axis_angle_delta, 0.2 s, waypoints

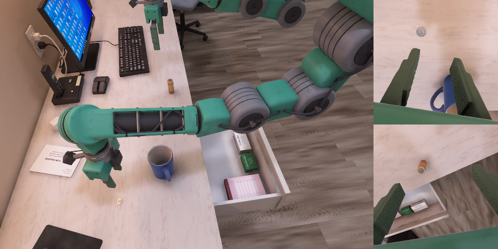R 496 -105 406, 0 0 -100, 0 -100 0, 104. L 566 421 275, 0 0 -100, -5 -100 0, 45. Base. Camera 303 727 899, 8 -63 -77, -100 -7 -5

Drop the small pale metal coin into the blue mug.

right position: 0.0 0.0 0.0
left position: 0.5 2.7 -4.8; rotation: 0.33 -0.64 -0.70 0.5; gripper: 3.4
